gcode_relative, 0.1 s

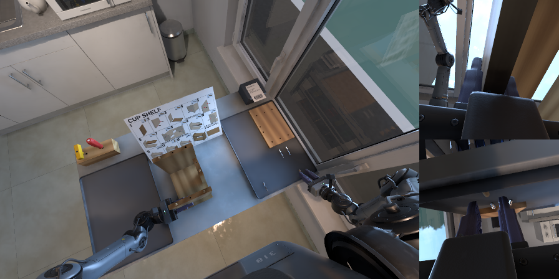R 139 -522 38, 76 0 -64, 0 100 0, 26. L 247 60 128, 0 -100 2, 100 0 0, 20. Base. Camera 209 -21 969, 30 -13 -94, -40 -92 0

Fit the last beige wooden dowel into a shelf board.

T1 G91 G1 X0.5 Y-0.3 Z-1.9
T2 G91 G1 X0.0 Y0.0 Z0.0 A0.0 B0.0 C0.0 S0.0
